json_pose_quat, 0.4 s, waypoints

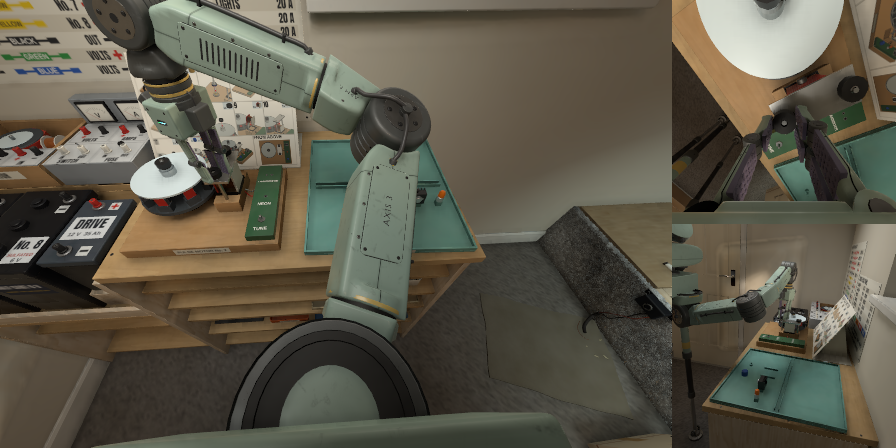R 637 227 154, 0 0 -100, 89 -45 0, 28. Base. Head -3 52. Camera 231 -4 467, 62 -4 -78, -6 -100 0
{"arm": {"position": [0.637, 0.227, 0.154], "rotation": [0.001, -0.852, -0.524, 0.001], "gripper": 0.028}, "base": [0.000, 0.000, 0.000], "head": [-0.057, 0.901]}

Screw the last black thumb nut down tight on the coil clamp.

{"arm": {"position": [0.637, 0.228, 0.153], "rotation": [0.001, -0.993, -0.121, 0.000], "gripper": 0.017}, "head": [-0.055, 0.899]}
